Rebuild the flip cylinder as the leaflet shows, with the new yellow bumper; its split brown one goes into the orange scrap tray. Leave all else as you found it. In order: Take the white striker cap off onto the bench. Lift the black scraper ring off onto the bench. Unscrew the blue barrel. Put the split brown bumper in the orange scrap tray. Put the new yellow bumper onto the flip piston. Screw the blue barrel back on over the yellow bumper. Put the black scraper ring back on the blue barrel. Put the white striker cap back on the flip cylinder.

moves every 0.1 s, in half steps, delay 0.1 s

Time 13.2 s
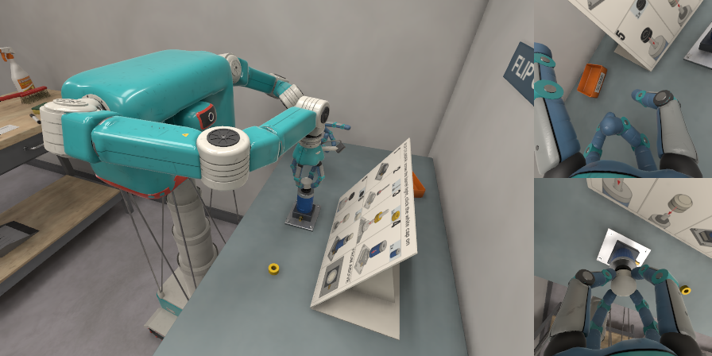C536 R525622414500600500437500423032t500477624i524500624m500522623r478500623e478567359 L553620460560564453439499420037t500525624i598500606m500475623r517500579e508596556

Rt500500499m500499500r505500500
Rt500506498i492500497m500494497r506500497
Rt500515494i481500491m500483491r516500491
Rt500518492i475500488m500477488r521500488
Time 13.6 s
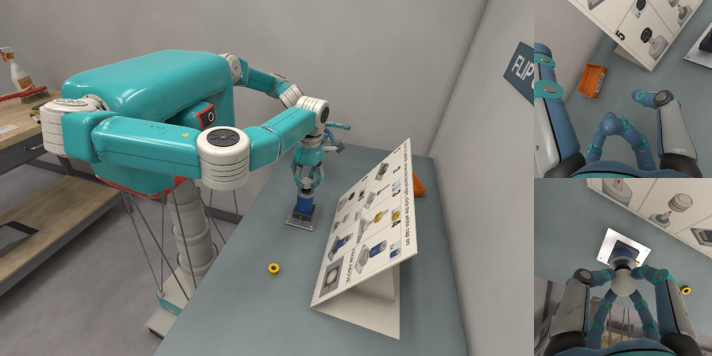C536 R525622414500600500437500423029t500478623i523500623m500520623r481500623e478567359 L552620460560564453439499420037t500525624i598500606m500475623r517500579e508596556

R499490502
R499476502m500479489
R497464501t500517492
R498460499i476500488r521500489
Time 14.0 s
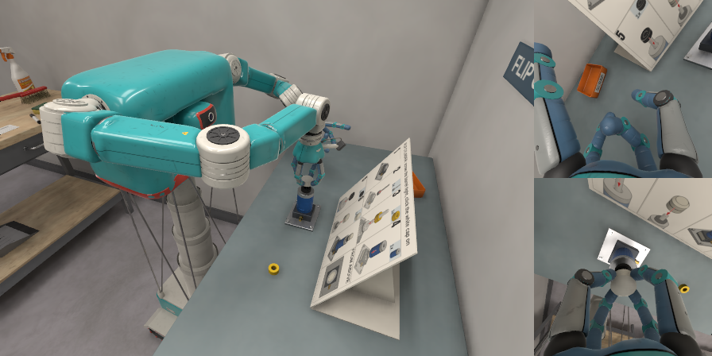C536 R525618414500600500437500423028t500478623i523500623m500519622r481500622e478565359 L552620460560564453439499420037t500525624i598500606m500475623r517500579e508596556

R496460498t500519490i474500486m500477487r523500487 L488498488500504500500
R494458498t500521489i471500484m501474485r525500485 L470496468500512500500
R479474489500506500500t500523487i469499481m501472482r528499482 L451496446500520500500
R455498474500514500500 L436496431500528500500
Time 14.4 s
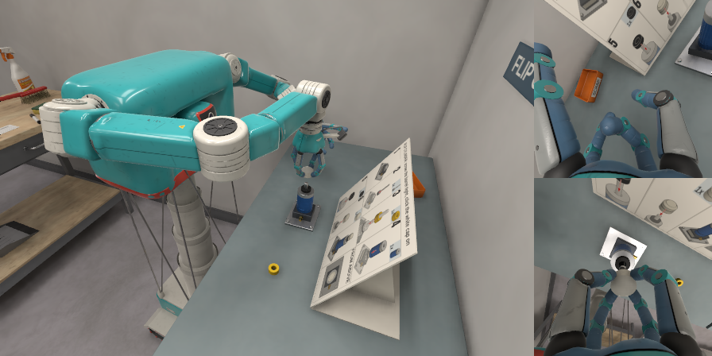C536 R523611413500600500435500424027t500479623i523500623m500519622r482500622e478561357 L547619454556564448433499426037t500525624i598500606m500475623r517500579e511599552

R439514460500520500500m501472483 L433494427500530500500e516546444
R433520458500520500500m501472483r527499483 L440494432500526500500e484594426
R434522461499520502500 L446496439500522500500e458618410
R429526458499522502500 L445496441500524500500e468588414
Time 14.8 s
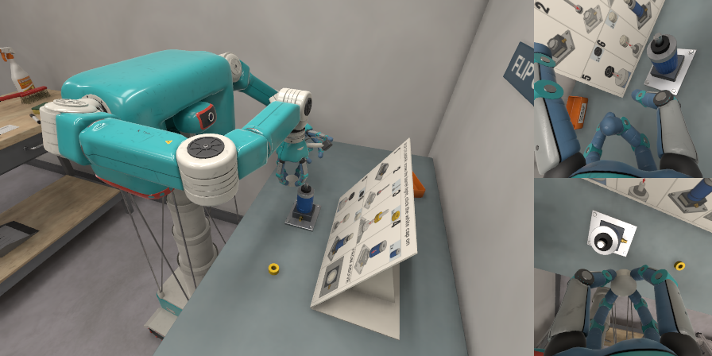C536 R510615405500600500425500434027t500479623i523500623m500519622r482500622e472565342 L533619438545564438420498441037t500525624i598500606m500475623r517500579e509617536

R419530450500526500500 L441496435500526500500e494544428
R415534445500528500500 L448496440500522500500
R415538445499528502500 L460496456500516500500
R419550452499530502500 L475498476500510500500
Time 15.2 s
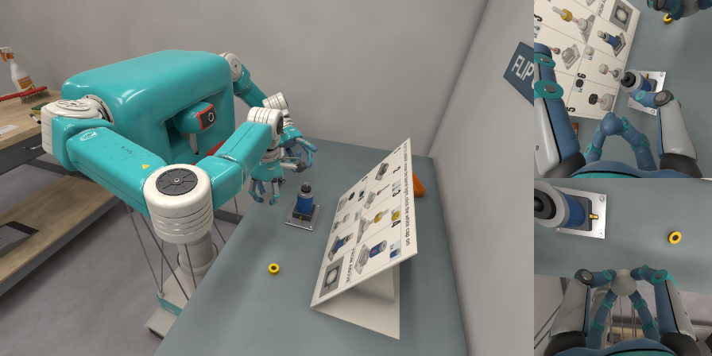C536 R494622394501600500414500448027t500479623i523500623m500519622r482500622e465569330 L523619427535564432411499453037t500525624i598500606m500475623r517500579e508623525

R427564457500532500500 L487498490
R443580465500532500500i469499481m501472483r527499482 L495496496500502500500
R461590474499530502500i469499481m501472483r527499482
R478582486499524502500i469499481m501472483r527499483
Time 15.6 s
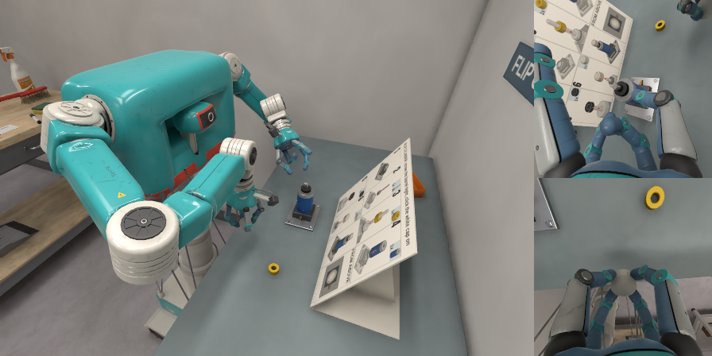C536 R480640385500600500404500473027t500479623i523500623m500519622r482500622e451582318 L521618424532564431410499457037t500525624i598500606m500475623r517500579e510623522

R492564494500518500500i469499481m502472483r527499483
R498546499500510500500i469499481m502472483r527499483 L499498502
R499530502i469499481m502472483r527499483
R500518500i469499481m502472483r527499483
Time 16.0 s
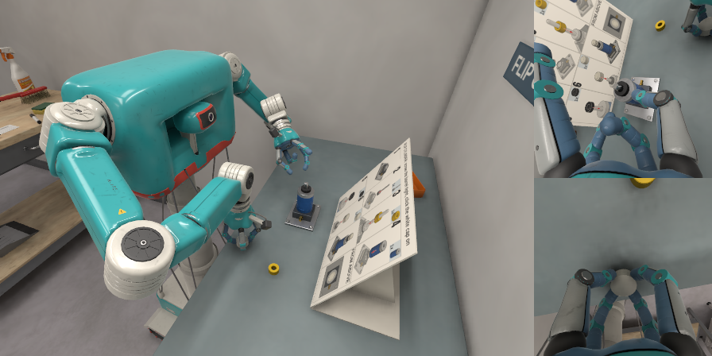C536 R479651384499600500402499481027t500479623i523500623m500519622r482500622e448589319 L521619424532564431410499457037t500525624i598500606m500475623r517500579e510623522

R500508500i469499481m502472483r527499483
Ri469499482m502472483r527498483
Ri469498482m502472483r527498483
R498502499500500500500i469498482m502472483r527498483
Ri469498482m502472483r527498483
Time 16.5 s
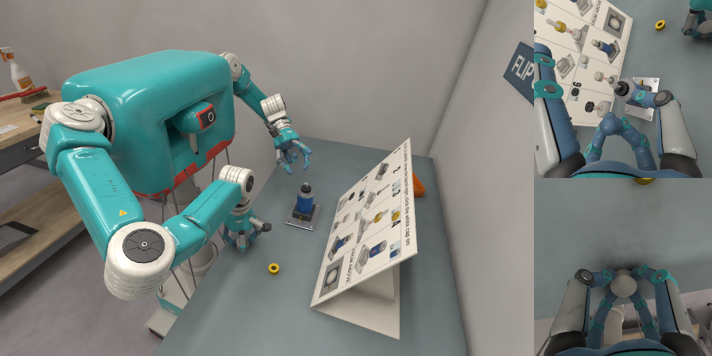C536 R479652384500600500402500481027t500479623i523500622m500519622r482500622e448589319 L521619424533564431410499457037t500525624i598500606m500475623r517500579e510623522

R500498500i469498481m502472483r527498483
Ri469498481m502472483r527498483
Ri469498481m502472483r527498483
Ri469498482m502472483r527498483
Ri469498482m503472483r527498483
Ri469498482m503472483r527498483
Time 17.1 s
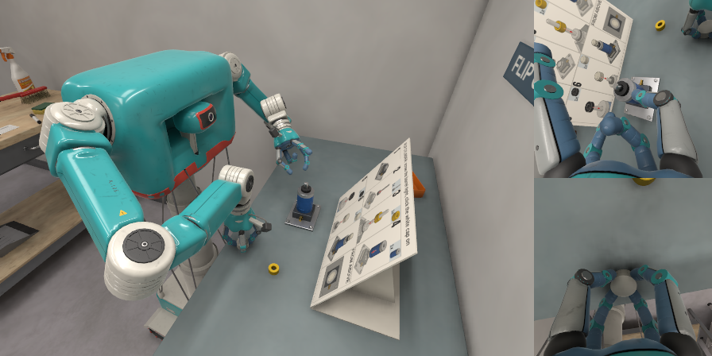C536 R479652384500600500402500481027t500479623i523500622m500519622r482500622e448589319 L521619424533564431410499457037t500525624i598500606m500475623r517500579e510623522

Ri469498481m503472483r527498483
Ri469498481m503472483r527498483
Ri469498482m503472483r527498483
Rt500514493i480499490m502482491r517499491
Rt500502499i496500499m500497499r503500499
Rt500499500i501500500m500501500r499500500
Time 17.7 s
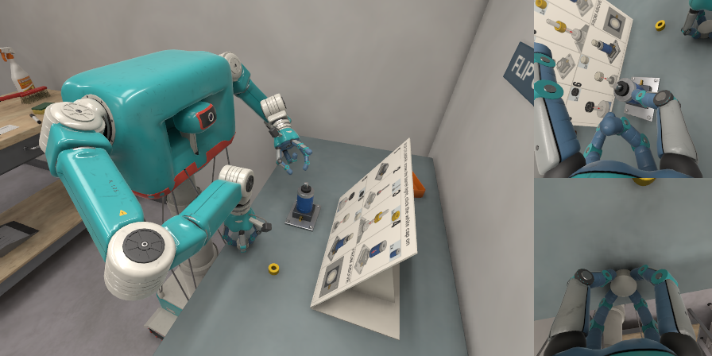C536 R479652384500600500402500481029t500478623i523500623m500520622r481500622e448589319 L521619424533564431410499457037t500525624i598500606m500475623r517500579e510623522

Rt500498500i502500500m500502500r498500500
Rt500497500i503500500m500503500r497500500
Rt500494500i505500500m500507500r493500500
Ri506500500m500507500r492500500
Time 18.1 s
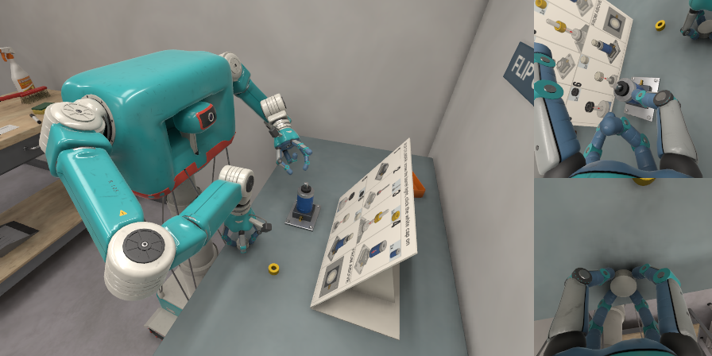C536 R479652384500600500402500481037t500474623i527500623m500524622r477500622e448589319 L521619424533564431410499457037t500525624i598500606m500475623r517500579e510623522

Ri503500500
Rm500503501r496500501
hold
R499490502 L502500496
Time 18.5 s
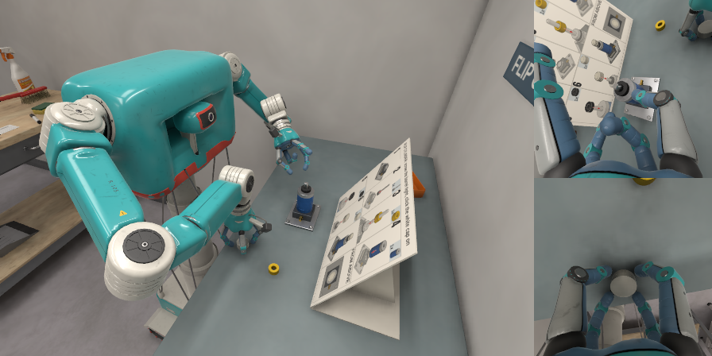C536 R479652384500600500402500481045t500471623i530500623m500529623r471500623e448589319 L521619424533564431410499457037t500525624i598500606m500475623r517500579e510623522

R497474501 L508510486
R497456501500504500500 L515518476
R498438499500512500500 L517522470
R499424502500522500500 L517522470
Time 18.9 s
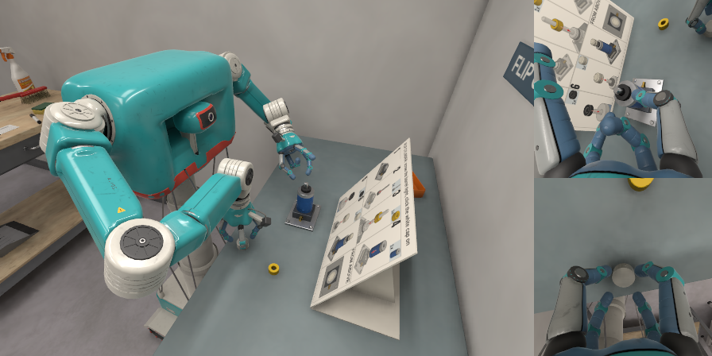C536 R479646385500600500401500483046t500471623i530500623m500529623r470500623e448587318 L523622420532564431410499457037t500525624i598500606m500475623r517500579e510623520

R499416502500528500500 L512518477
R499420502500530500500 L508514482
R497426501500530500500 L507512483
R497436501500524500500 L506510487
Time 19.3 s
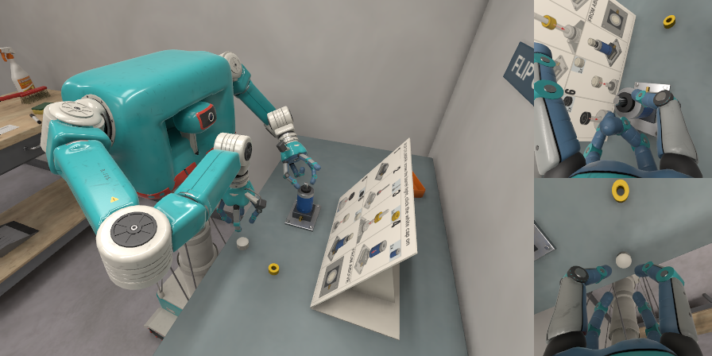C536 R479627384500600500400500507046t500470623i530500623m500529623r470500623e451577317 L526626415532564431410499457037t500525624i598500606m500475623r517500579e510624516

R499452502500518500500 L503506493
R499470502500512500500
L498498499
R498496499
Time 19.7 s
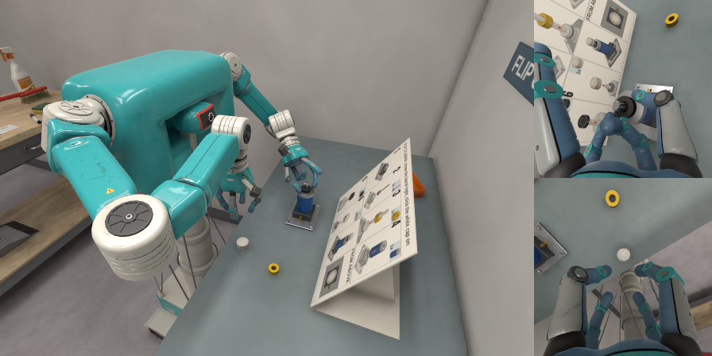C536 R479620385500600500401500516046t500470623i530500623m500529623r470500623e452574317 L527628414533564431410499457037t500525624i598500606m500475623r517500579e509625516

L500498500
hold
hold
Lt500495500m500505500
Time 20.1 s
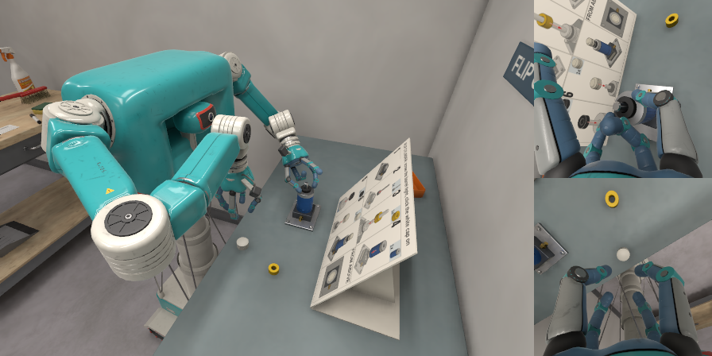C536 R479620384500600500401500516046t500470623i530500623m500529623r470500623e452574317 L527628414533564431410499457037t500525624i598500606m500475623r517500579e510625516

Lm500506501
Lm500506501
Lm500506500
Lt500499499m500507499
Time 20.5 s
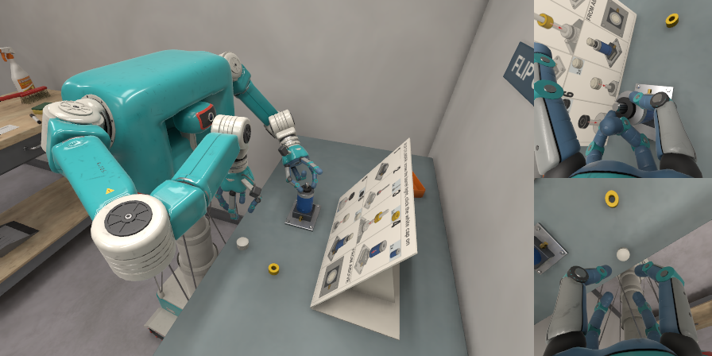C536 R479620384500600500401500516046t500470623i530500623m500529623r470500623e452574317 L527628414533564431410499457028t500521624i598500606m500480625r517500579e510625516

Lt500498499m500508499
Lt500497498
Lt500496498
Lt500495497m500506498
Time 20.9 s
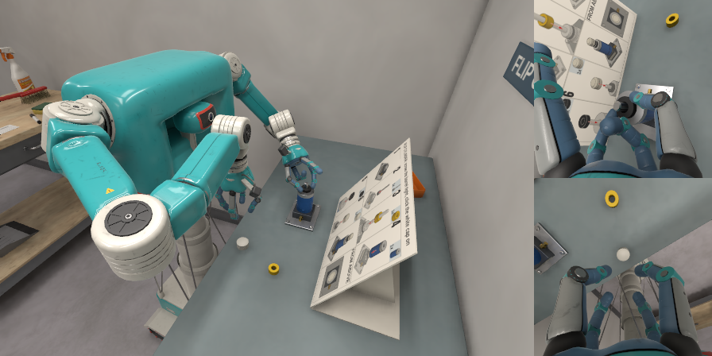C536 R479620384500600500401500516046t500470623i530500623m500529623r470500623e452574317 L527627414533564431410499457026t500521623i598500606m500482625r517500579e510625516

Lt500495498
Lt500494498
hold
R501496503500502500500t500496500i504500500m500505500r496500500 L498496499t500494499
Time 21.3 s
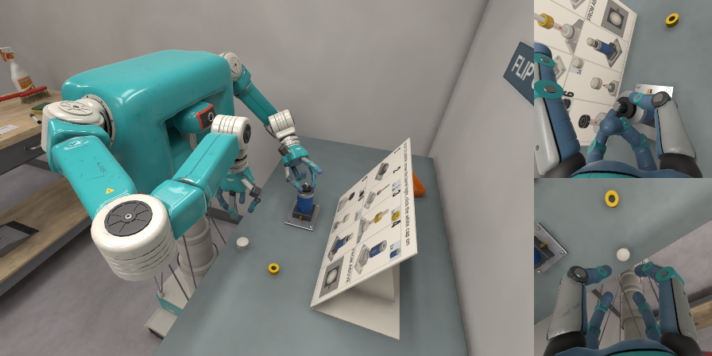C536 R479620384500600500401500516046t500470623i530500623m500529623r470500623e452574317 L527627414533564431410499457025t500520623i598500606m500482625r517500579e510625516

R517494512500514500500t500492500i508500500m500508500r492500500 L497482501
R534490521500526500500m500508500 L497464501t500495500
R544488530500534500500 L499452502
R547486531500538500500 L501448503
